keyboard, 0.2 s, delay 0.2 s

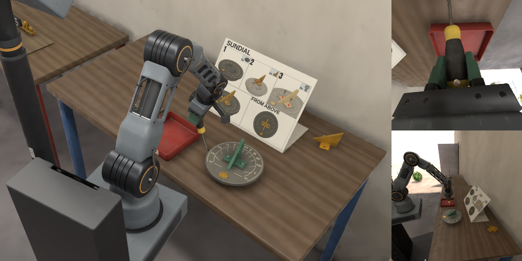R 33 971 1142, -25 95 16, -53 0 -85, 32. Base. Camera 1982, 2 67 74, 100 -3 0

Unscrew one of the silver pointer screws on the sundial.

> d15 r3 s9 k3 l4 x31
